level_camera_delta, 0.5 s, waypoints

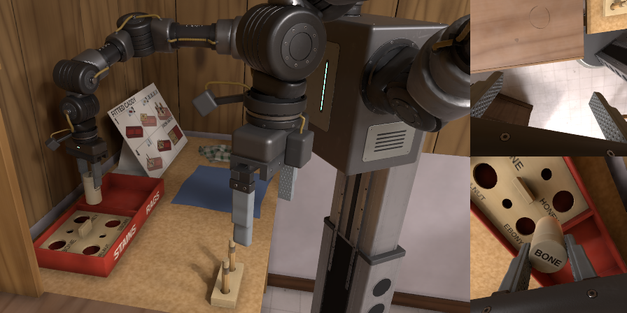R -382 511 925, 1 100 1, -86 0 51, 41. L 48 265 409, 0 100 0, 52 0 86, 110. Base. Camera 683, 1 42 91, 100 -3 0

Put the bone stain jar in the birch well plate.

R440518387500544500460 L501500500500501500500
